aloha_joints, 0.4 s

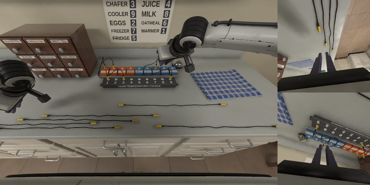R joints 102 37 -99 104 63 -69 61, 609 -134 147, 64 6 -77, -20 98 -9, 17. L joints 117 74 -129 120 58 -107 -47, 369 534 85, -1 71 -71, -100 -1 0, 17. Torso joints 399. Base. Head 0 50. Camera 147 0 450, 64 0 -77, 0 -100 0
[2.041, 1.295, -2.247, 2.086, 1.005, -1.871, -0.823, 0.13, 1.787, 0.652, -1.725, 1.816, 1.093, -1.201, 1.059, 0.13, 0.399, 0.000, 0.000, 0.000, -0.001, 0.873]

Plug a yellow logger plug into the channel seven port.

[2.041, 1.294, -2.247, 2.086, 1.005, -1.870, -0.823, 0.13, 1.885, 0.704, -1.705, 1.815, 1.360, -1.369, 0.684, 0.13, 0.399, 0.000, 0.000, 0.000, -0.001, 0.872]
